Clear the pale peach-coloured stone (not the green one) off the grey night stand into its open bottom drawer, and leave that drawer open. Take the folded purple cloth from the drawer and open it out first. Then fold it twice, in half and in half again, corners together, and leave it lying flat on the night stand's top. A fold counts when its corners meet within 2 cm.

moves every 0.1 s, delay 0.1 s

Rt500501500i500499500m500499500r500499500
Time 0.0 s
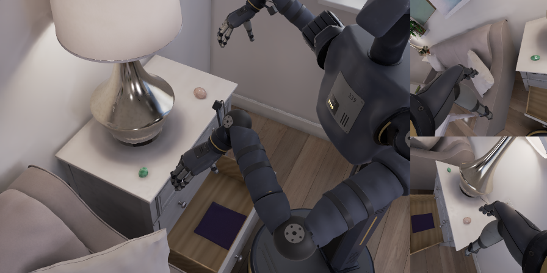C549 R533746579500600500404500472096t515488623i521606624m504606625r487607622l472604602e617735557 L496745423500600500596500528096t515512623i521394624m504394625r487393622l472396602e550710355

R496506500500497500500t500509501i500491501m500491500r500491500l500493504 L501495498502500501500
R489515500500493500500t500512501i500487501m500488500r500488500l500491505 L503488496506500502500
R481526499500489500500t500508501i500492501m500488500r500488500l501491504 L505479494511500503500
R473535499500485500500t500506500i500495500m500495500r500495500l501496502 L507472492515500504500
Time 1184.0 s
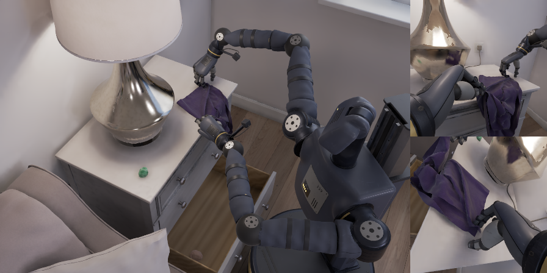C549 R504814596498599510425505434038t513503625i521556626m504557625r490540566l479539559e590751577 L509804531502560580580547463000t513458625i525453625m506448628r488426622l478458551e537788404

R513503513500502499500i500502500
R513503512
R513503512501501500500i501501501
R512503513501501500500i502499501
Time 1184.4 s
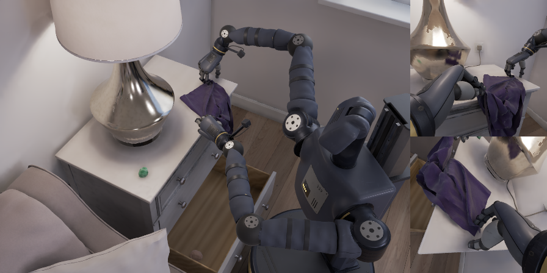C549 R509814601498600510424505435039t513503625i521558625m504557625r490540566l479539559e592750577 L509804532502560580580547463000t513458625i525453625m506448628r488426622l478458551e537788404

R513503513i501497500
R513503513500501499500i501496499
R512503512500502499500i499496499
R511502511i499500500
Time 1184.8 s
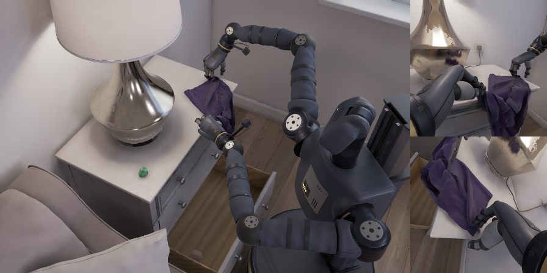C549 R514814606498600510423505437038t513503625i522555625m504557625r490540566l479539559e595750577 L509804532502561580580547463000t513458625i525453625m506448628r488426622l478458551e537788404

R509502508i499502500
R505502504
R502502502i500502500
Ri500502501
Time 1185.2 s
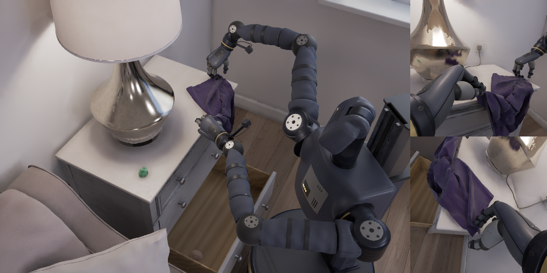C549 R517815609499600510422505437038t513503625i521556625m504557625r490540566l479539559e596751577 L509804532502561580580547463000t513458625i525453625m506448628r488426622l478458551e537788404

hold
Ri500502501
Ri501503501
hold
Ri501504501
R500502501500500500500i500504501
R501503502499500502500i500505501
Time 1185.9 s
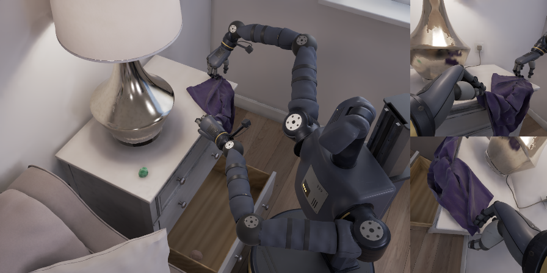C549 R518814609499599510422505437039t513503625i521557625m504557625r490540566l479539559e597751577 L509804532502561580580547463000t513458625i525453625m506448628r488426622l478458551e537788404

R502503503496500505500i500502500
R502503504494500508500i500501500
R502504504492500510500i500499500
R503503504490499512500i500498500
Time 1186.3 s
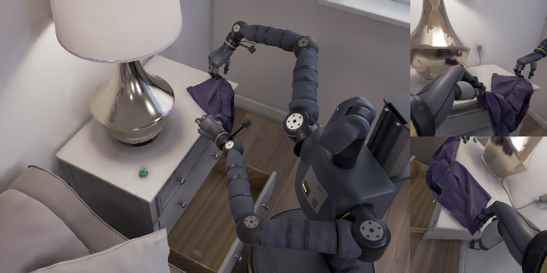C549 R518815610489599503422494437039t513503625i521558625m504557625r490540566l479539559e599754578 L509804532502561580580547463000t513458625i525453625m506448628r488426622l478458551e537788404

R504503504490499513500i499497500
R504503505489500513500i499498500
R504503505489500513500
R503503504489499514500
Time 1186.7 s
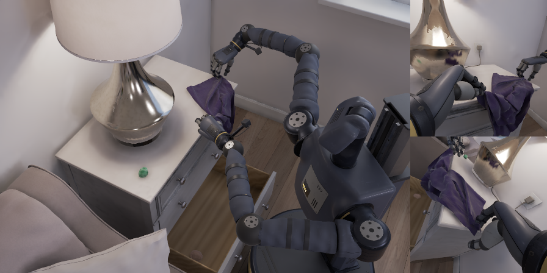C549 R519815611470595487427469440039t513503625i520557626m504557625r490540566l479539559e602763580 L509804532502561580580547463000t513458625i525453625m506448628r488426622l478458551e537788404

R502502504490499513500i501500500
R502502504490499512500
R503502503491499511500
R502502502493500510500
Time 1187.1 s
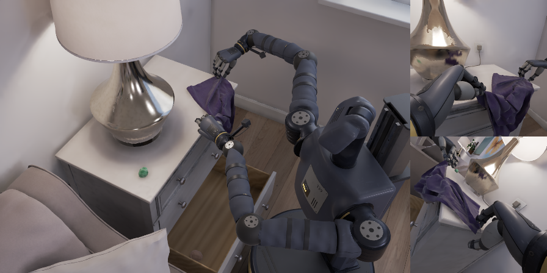C549 R519816612453584472436446445039t513503625i521557626m504557625r490540566l479539559e602773581 L509804532502561580580547463000t513458625i525453625m506448628r488426622l478458551e537788404

R501502501495500507500
R501502500
hold
R500501500500500500500
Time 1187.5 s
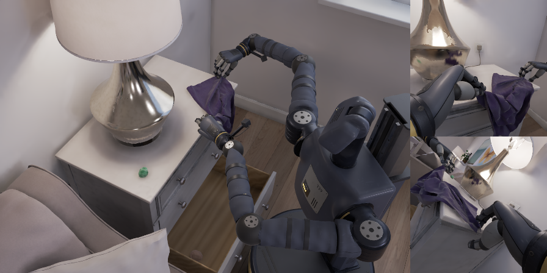C549 R520817612446578467441438449039t513503625i521557626m504557625r490540566l479539559e601778582 L509804532502561580580547463000t513458625i525453625m506448628r488426622l478458551e537788404

hold
R500501500
hold
R500500500
R500498500
R499496499
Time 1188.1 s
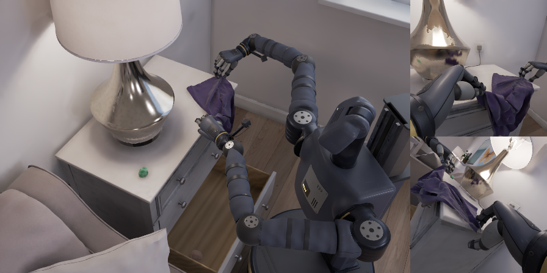C549 R520817612446578467441437449039t513503625i521558626m504557625r490540566l479539559e601779582 L509804532502561580580547463000t513458625i525453625m506448628r488426622l478458551e537788404

R499495499
R498495498
R497497496
R496499494
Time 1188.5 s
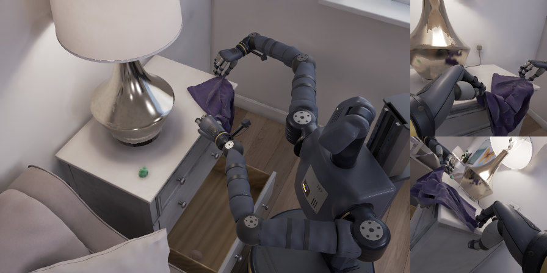C549 R519815612446578467441438449039t513503625i521557626m504557625r490540566l479539559e602778582 L509804532502561580580547463000t513458625i525453625m506448628r488426622l478458551e537788404

R496501494
R497502495
R499503497
R500503499
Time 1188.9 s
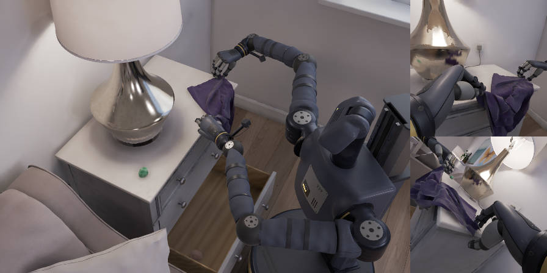C549 R517815610446578467441438449039t513503625i521557626m504557625r490540566l479539559e603777581 L509804532502561580580547463000t513458625i525453625m506448628r488426622l478458551e537788404

R500501500
hold
hold
hold
hold
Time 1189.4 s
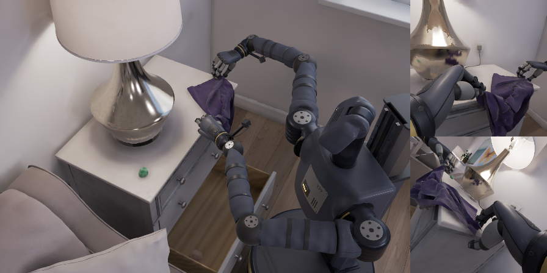C549 R517816610446578467441438449039t513503625i521557626m504557625r490540566l479539559e603778581 L509804532502561580580547463000t513458625i525453625m506448628r488426622l478458551e537788404

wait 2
R500501500
R500502500
R500502500
R500502500
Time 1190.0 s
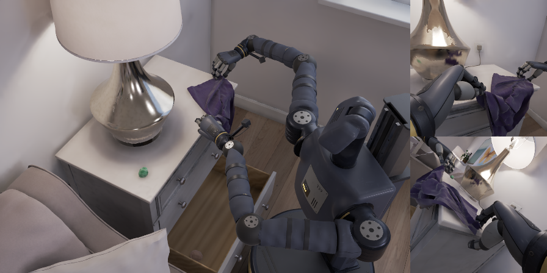C549 R517817610446578467441438449039t513503625i521557626m504557625r490540566l479539559e602778582 L509804532502561580580547463000t513458625i525453625m506448628r488426622l478458551e537788404

R500503500
hold
hold
hold
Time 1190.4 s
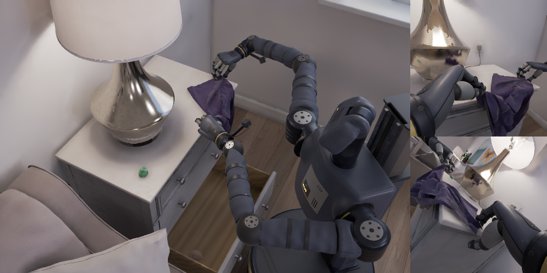C549 R518817610446577467441437449039t513503625i521558626m504557625r490540566l479539559e602778582 L509804532502561580580547463000t513458625i525453625m506448628r488426622l478458551e537788404

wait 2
R500503499
hold
R500503500
R500503501
R501503502
R502503504
R503503505m499500500
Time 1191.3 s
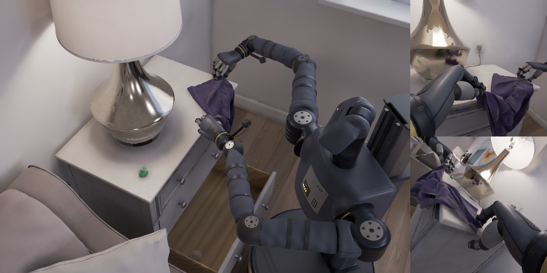C549 R518817610446577467441437449040t513503625i522560626m504557625r490540566l479539559e602778582 L509804532502561580580547463000t513458625i525453625m506448628r488426622l478458551e537788404

R503503505m499499500
R503503505m499498500
R503503504m500496500
R502503503m501495499
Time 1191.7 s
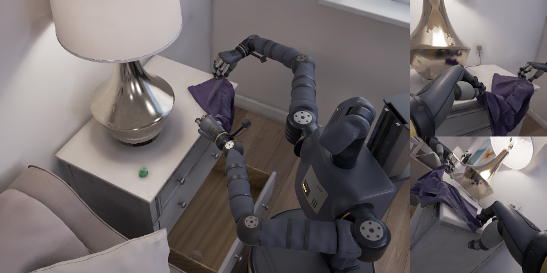C549 R519817612446577467442437449042t513503625i522561627m503558626r490540566l479539559e601779582 L509804532502561580580547463000t513458625i525453625m506448628r488426622l478458551e537788404

R502503502m502493497
R501504502m502492496
Rm502492496
Rm501492496
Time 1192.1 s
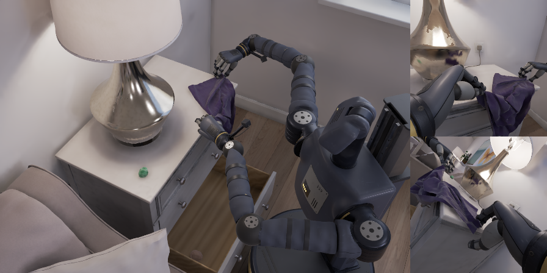C549 R519817613445577467442437449041t513503625i522560627m505558626r490540566l479539559e601779582 L509804532502561580580547463000t513458625i525453625m506448628r488426622l478458551e537788404

Rm500493496
Rm498493496
Rm498493496
hold
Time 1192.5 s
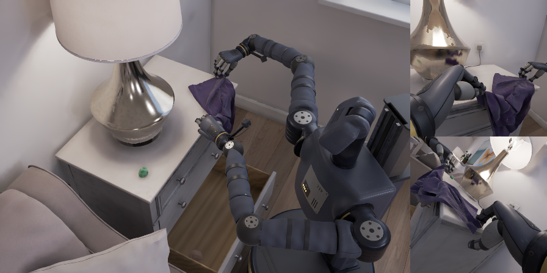C549 R519817613445577467442437449040t513503625i522560627m504556624r490540566l479539559e601779582 L509804532502560580580547463000t513458625i525453625m506448628r488426622l478458551e537788404

Rm500496499
R501504501m500497501
Rm501499502
R500503500m502501503
R499501498m502502502
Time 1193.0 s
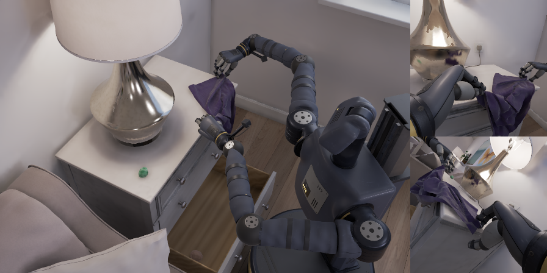C549 R520817613445577467442437449039t513503625i522559626m503556625r490540566l479539559e601779582 L510804532502560580580547463000t513458625i525453625m506448628r488426622l478458551e537788404

R498499497m502503501
R499497497m501503499
R500496498498501501500m500501499
R502498498494502504500m499499499
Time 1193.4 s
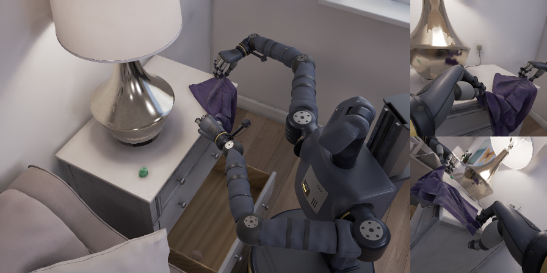C549 R519816612446578467441438449040t513503625i521557626m505558626r490540566l479539559e602778582 L509804532502561580580547463000t513458625i525453625m506448628r488426622l478458551e537788404

R503501497491503508500
R503502496489504510500
R504503496489504510500
R505504496489504509500
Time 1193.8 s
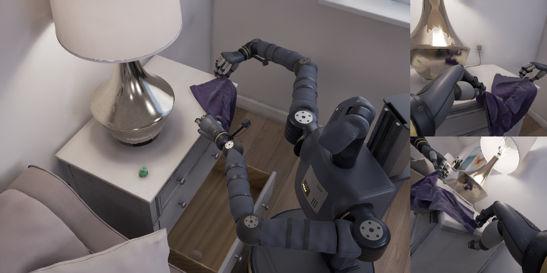C549 R520816610437567461446426460039t513503625i521557626m505558626r490540566l479539559e605783581 L509804532502561580580547463000t513458625i525453625m506448628r488426622l478458551e537788404

R503503496490503508500
R502502498495502505500
hold
hold
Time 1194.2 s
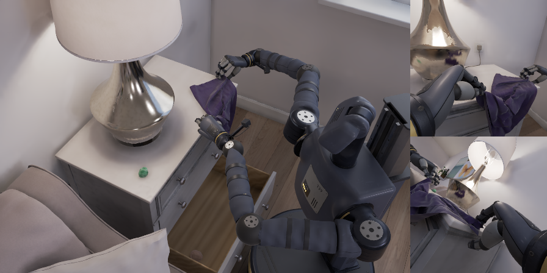C549 R521817609428554456454416473039t513503625i521557626m504558626r490540566l479539559e608789580 L509804532502561579580547463000t513458625i525453625m506448628r488426622l478458551e537788404

hold
Ri500497500m500501500
hold
hold
